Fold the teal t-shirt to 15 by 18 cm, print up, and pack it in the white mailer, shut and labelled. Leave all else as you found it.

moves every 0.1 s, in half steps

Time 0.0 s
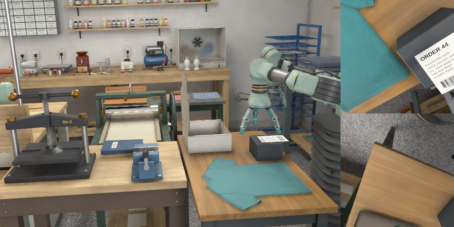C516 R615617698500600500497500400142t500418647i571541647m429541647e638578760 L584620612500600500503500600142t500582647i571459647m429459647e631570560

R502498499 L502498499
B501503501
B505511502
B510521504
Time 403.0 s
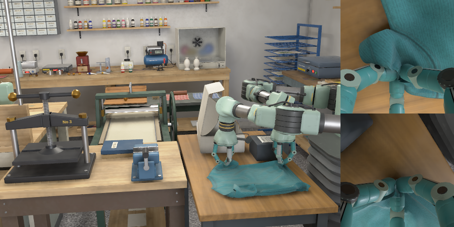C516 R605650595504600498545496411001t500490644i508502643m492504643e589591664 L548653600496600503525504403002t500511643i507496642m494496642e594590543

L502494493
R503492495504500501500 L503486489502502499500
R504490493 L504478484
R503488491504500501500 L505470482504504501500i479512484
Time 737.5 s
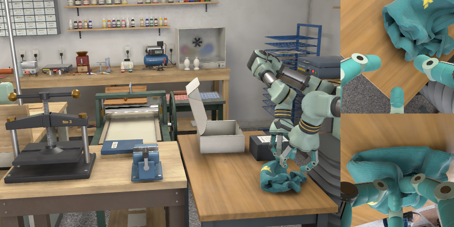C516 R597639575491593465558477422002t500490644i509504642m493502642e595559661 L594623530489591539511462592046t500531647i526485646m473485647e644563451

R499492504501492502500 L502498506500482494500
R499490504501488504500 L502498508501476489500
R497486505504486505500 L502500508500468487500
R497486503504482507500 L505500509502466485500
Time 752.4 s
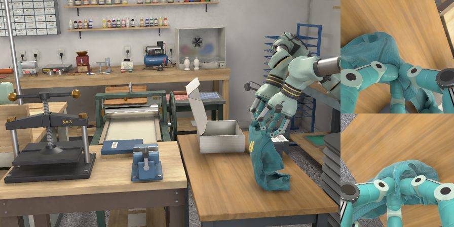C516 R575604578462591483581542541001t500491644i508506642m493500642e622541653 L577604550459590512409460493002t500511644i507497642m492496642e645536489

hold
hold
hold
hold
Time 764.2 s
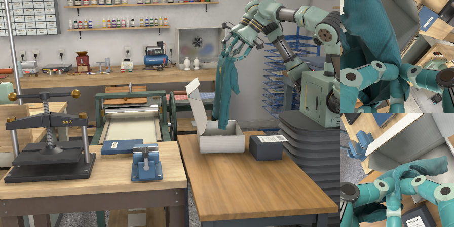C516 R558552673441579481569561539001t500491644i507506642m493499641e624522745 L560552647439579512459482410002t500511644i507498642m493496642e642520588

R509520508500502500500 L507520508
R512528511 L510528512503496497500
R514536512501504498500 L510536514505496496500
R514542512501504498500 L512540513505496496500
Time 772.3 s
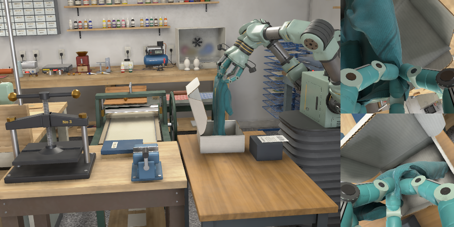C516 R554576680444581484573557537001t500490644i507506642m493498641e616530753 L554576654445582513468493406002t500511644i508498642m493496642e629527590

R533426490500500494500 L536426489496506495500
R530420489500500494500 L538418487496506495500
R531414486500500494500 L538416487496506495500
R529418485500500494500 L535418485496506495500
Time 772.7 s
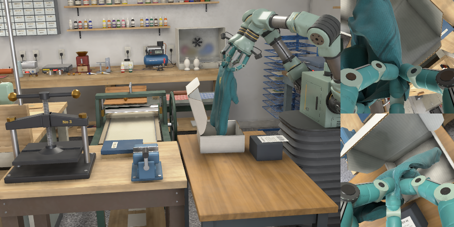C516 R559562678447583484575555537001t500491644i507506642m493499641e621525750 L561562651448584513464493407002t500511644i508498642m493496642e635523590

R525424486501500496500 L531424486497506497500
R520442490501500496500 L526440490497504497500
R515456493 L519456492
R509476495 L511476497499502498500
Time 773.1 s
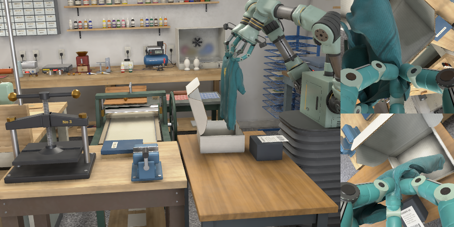C516 R563553676449585484576552537001t500491644i507506642m493499641e625522745 L565553650450585513462492408002t500511644i508498642m493496642e640520591

hold
hold
R502496501
hold
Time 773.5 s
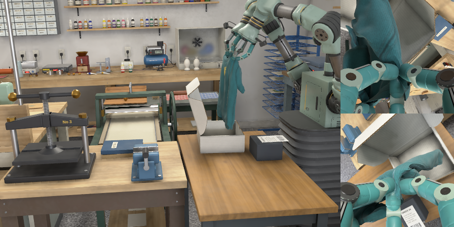C516 R563552676449585484576552537001t500491644i507506642m493499641e625521744 L565552650450586514461492408002t500511644i508498642m493496642e640520591

hold
hold
B500503500
B501511500
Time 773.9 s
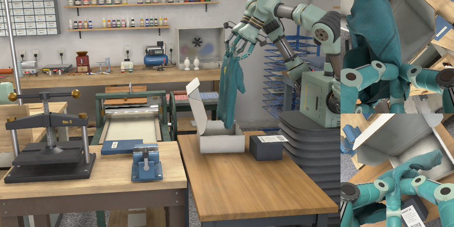C516 R563552676449585484576553537001t500491644i507506642m493499641e625521744 L565552649450586514461492408002t500511644i508498642m493496642e640520591

B502521500
B502532500
L502498485 B503541501
B504550501
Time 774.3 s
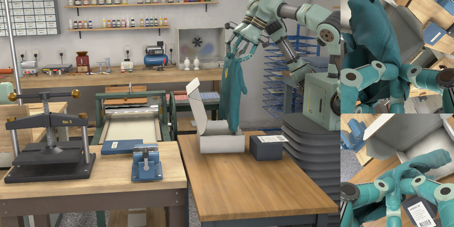C516 R563552661449585484576553537001t500491644i507506642m493499641e625521732 L565552635450586514461492408002t500511644i508498642m493496642e640521578

B504557501
B504563500
B505566500
B505569501
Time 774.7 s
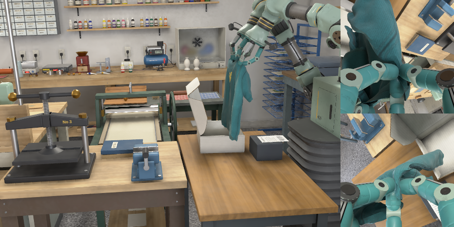C516 R563552635449585484576553537001t500491644i507506642m493499641e625521707 L565552609450586514461492408002t500511644i508498642m493496642e640520554

B505570501
B505569501
B505566501
B505563501
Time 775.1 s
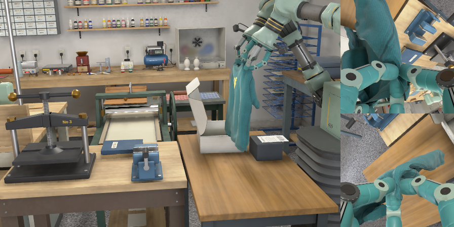C516 R563552606449585484576552538001t500491644i507506642m493499641e626521679 L566552579450586514462492408002t500511644i508498642m493496642e641520525

B505557500
B504550500
B503541500
B502532501
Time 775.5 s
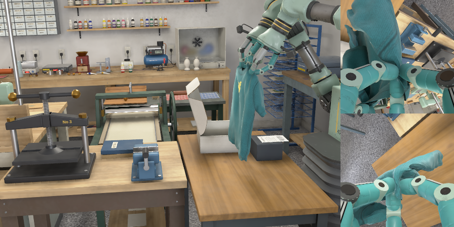C516 R563552586449585484576552538001t500491644i507506642m493499641e626521658 L566552559450586514461493408002t500511644i508498642m493496642e641520504

B502522501
B501512500
hold
hold
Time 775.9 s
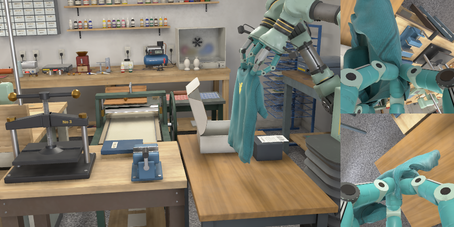C516 R563552582449585484576552538001t500491644i507506642m493499641e626521652 L566552556450586514462492408002t500511644i508498642m493496642e641520498

hold
hold
hold
hold
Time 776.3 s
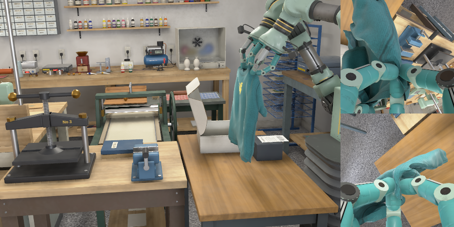C516 R564552582449585484576553538001t500491644i507506642m493499641e626521651 L566552556450586514462492408002t500511644i508498642m493496642e641520498

hold
L503498503
hold
hold
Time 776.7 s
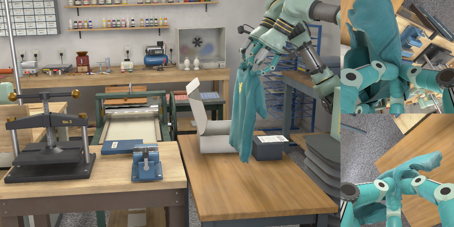C516 R564552582449585484576553538001t500491644i507506642m493499641e626521651 L566552556450586514462492408002t500511644i508498642m493496642e641520498

R511500501 L510500499
R520502498499500498500 L520502496499500498500
R536506495501498496500 L536506495499500496500
R552510493500498492500 L552510493498500494500
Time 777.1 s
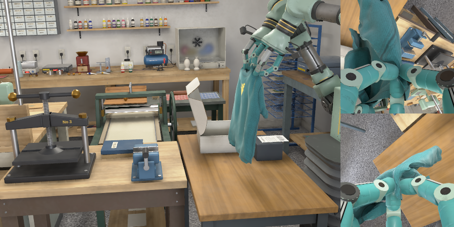C516 R567553582451586484577551538001t500491644i507506642m493499641e626521652 L569553556451586513461492408002t500511644i508498642m493496642e642520497

R567516492501498489500 L567516492500500492500
R577520491500498487500 L576520489499500490500
R583524490500496487500 L583524490499500490500e516510462
R586526489500496487500 L584526489499500490500e506516458
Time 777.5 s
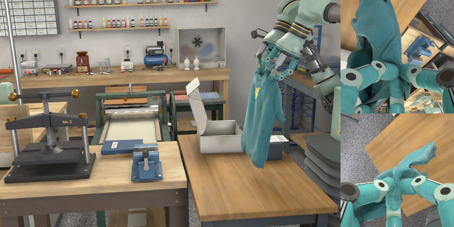C516 R580557580457589483580546540001t500491644i507506642m493499641e629520654 L582557554456589513461494408002t500511644i508498642m493496642e647520492

R583528490500496487500 L583528490499498490500e497520457
R577528491500496487500 L576528489498498488500e500516465
R572530491500498487500 L572530491498500488500e492520467
R570534491501498489500 L570532491498500488500e492522467
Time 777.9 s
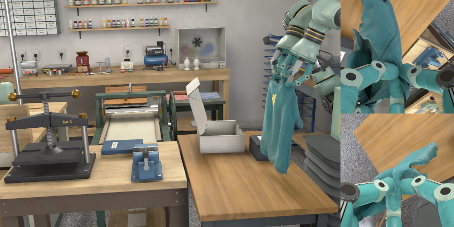C516 R593563579464592483582540541001t500491644i507506642m493499641e631520656 L595563553461591512461496408002t500511644i508498642m494496642e648523485

R570536491503500489500 L570536491501500489500
R571540493503498489500 L570540491501500489500
R567542492501498489500 L567544492501502489500
R563544494501498489500 L562544492499502490500i477511483
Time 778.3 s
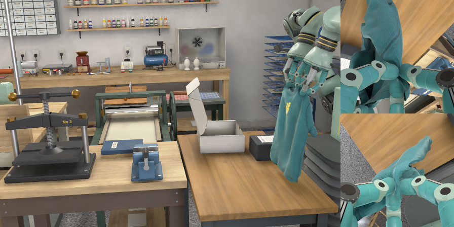C516 R605570577469594484584535542001t500491644i507506642m493499641e631520656 L607570551467593513461499408002t500511644i508498642m494496642e648526479

R549544496500500492500 L549544496499502490500
R534542496500500494500 L536540495500500492500
R520538498 L520538498
R510534497 L510534497
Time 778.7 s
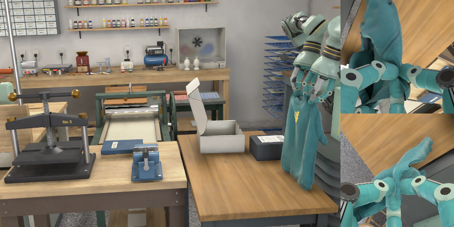C516 R611577577473595484585532542001t500491644i507506642m493499641e629521656 L613578550471595513461500408002t500511644i508498642m494496642e648528476

R502530499499500498500 L502532499
R498528499e489504497 L498528499
R492526500 L492524500
R485522500 L485520498
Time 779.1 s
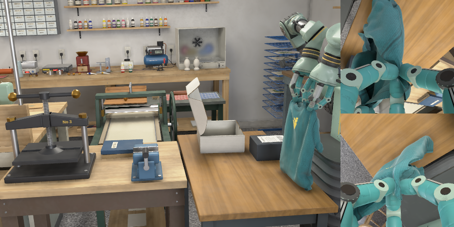C516 R610583576473595484585531542001t500491644i507506642m493499641e628521656 L612583550471595513461500408002t500511644i508498642m494496642e646530475

R475518499501500502500 L475518499501500502500
R464514498 L466516498
R458514498499500504500 L458514498
R451514498 L451514498499500502500
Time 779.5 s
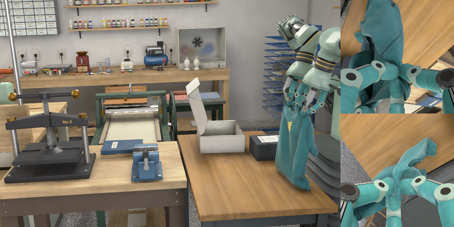C516 R603586576472595484585532542001t500491644i507506642m493499641e624523655 L605586549470595513460500408002t500511644i508498642m494496642e643532475

R449516499 L449516499
R450518500 L449518499e477510507
R454524499 L454524499501500502500
R456530499 L456530499
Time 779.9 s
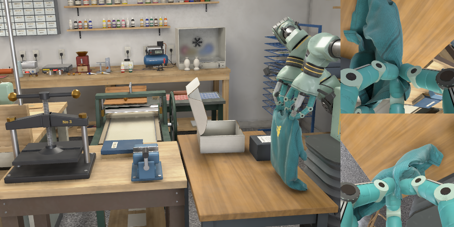C516 R594590575472595484585532542001t500491644i507506642m493499641e620526654 L596590549469594513460499408002t500511644i508498642m494496642e639534475

R458538498 L458538498
R456546499 L457544496
R456552499 L455550497
R454556499 L453554497
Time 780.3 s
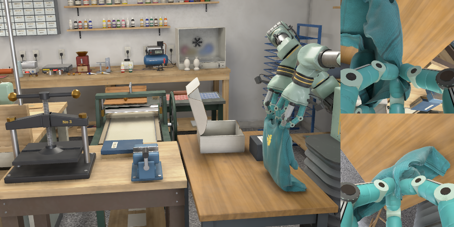C516 R586598574472595484585533542001t500491644i507506642m493499641e614530653 L588598548469594513460500408002t500511644i508498642m494496642e633538475

R453554497 L454556499
R451554498 L452556500
R449554499 L449554499
R447554497500500500500 L447552497500500500500
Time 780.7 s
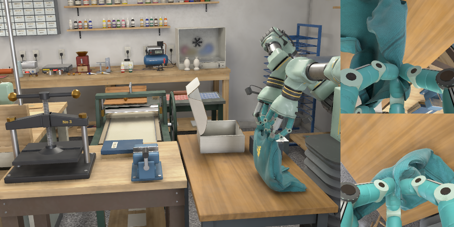C516 R577608574472595484585532542001t500491644i507506643m493499641e607536651 L579608548469594513460500408002t500511644i508498642m494496642e626543476

R443552498499500498500 L444552496499500498500
R443552496501500496500e461538482 L443552496501500496500
R439552498500500494500 L438554496500500494500
R439552498500500492500 L438552496500500492500
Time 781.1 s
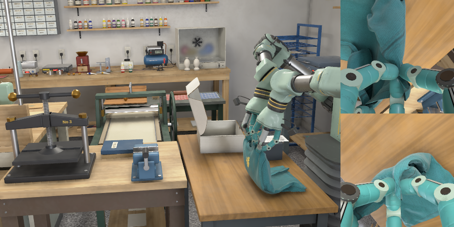C516 R567617573475596484586530542001t500491644i507506643m493499641e601542648 L569618547472595513460501408002t500511644i508498642m494496642e619549478

R439552498500500492500 L438550496500500492500
R439550498500498492500 L439550498500500492500
R439548498500498494500 L439548498500500492500e459538525
R439546498502500493500 L441548497502500491500e461538529
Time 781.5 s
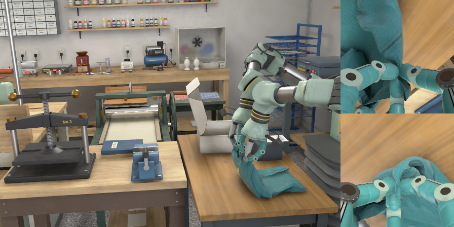C516 R556627572480597484587525543001t500491644i507506643m493499641e594551645 L558627546478597513460503408002t500511644i508498642m494496642e612556481

R439546498502500491500 L439546498502502491500
R441546497501500489500i477485482 L439546498502502491500
R439546498499500490500 L439544498500500492500
R441542497500500492500 L443542496499500490500
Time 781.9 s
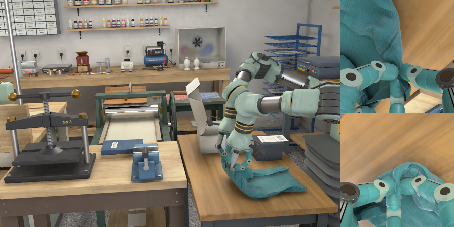C516 R545635571487598485588519543001t500491644i507506643m493499641e588559640 L547635545484598514460506409001t500510644i508497642m494496642e605563486

R446538500500500492500 L447538497500500492500t500481488
R451532498502498491500 L451532498502500491500
R458526498502498491500 L455524497502500493500
R461520497500498494500 L460520498500500494500
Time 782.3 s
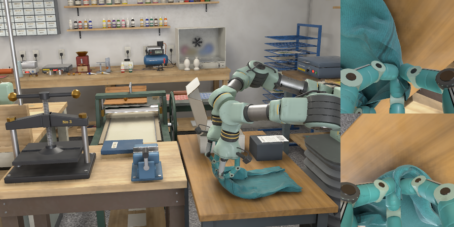C516 R536641570492599486589513544001t500491644i507506643m493499641e585568634 L538641544490598515460509409001t500510644i508497642m494496642e600569492

R464516498500500494500 L464516498500500494500
R468514499 L468514499500500494500
R473510500501500496500 L475510499
R481508499 L481508499499502498500
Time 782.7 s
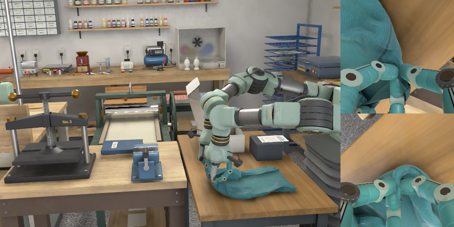C516 R530644570496599486589510544001t500491644i507506643m493499641e583573628 L533644544493599515460511409001t500510644i508497642m494496642e596574497

hold
L498500501500500500500
hold
hold
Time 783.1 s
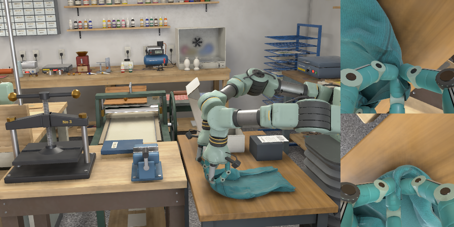C516 R530644570496599486589510544001t500491644i507506643m493499641e583574627 L532644544494599515460511409001t500510644i508497642m494496642e596575499

hold
R499500504m522492484 L498498501
R495502506499500498500t500513492i483488488m516495490 L496500501499500498500t500486492i483508488m515509489
R492504507t500501499i497496498m502502500 L492502502t500498499i496500499m502501499
R490502507499502498500t500491502i508503503m491509505 L490504503t500508502i508494504m491495504
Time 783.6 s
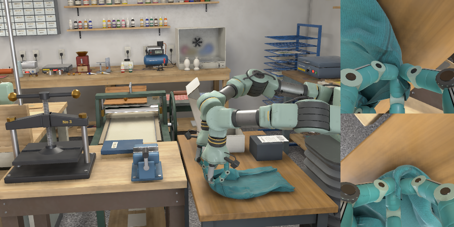C516 R528645570497599486589509544002t500490644i508506643m492498642e582575626 L531645544494599515460511409002t500511644i508497643m493496642e595576500

R490502507t500482502i517508503m483516505 L490502501t500517502i517489504m482490504
R489500505t500481502i518509503m482517504 L490502501t500519502i518489503m480490503
R490500503t500490501i510506502m489509502 L491500498t500509501i510494501m489494502
R490500503t500499500i503502500m497502500 L491500497i503498500m497498500
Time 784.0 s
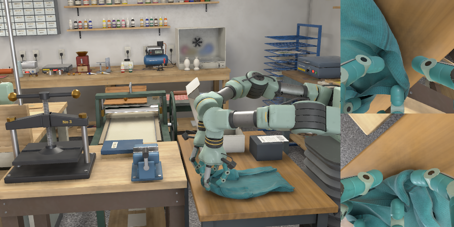C516 R526645571497599486590509544041t500471647i524514647m476515647e582577624 L528646544495599515460511409041t500529647i524486646m475486646e594577503

R490500503t500502500m501499500 L490500495t500498500m501500500
R491498505499500502500t500501500m501499500 L491498497499500502500t500499500m501500500
R491494505499500504500 L491494497
R493488504 L493488496499500504500
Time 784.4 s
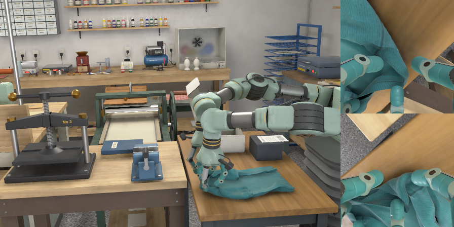C516 R524646571496599485589510544039t500473647i524514646m476514647e582578623 L526646543494599514460511409039t500527647i524486646m476486647e593578504

R493480504500500506500 L493480496500500506500
R495474504500500508500 L495474497500500508500
R495468506499500511500 L497468497498500509500
R500464506498502509500 L499464496498500509500
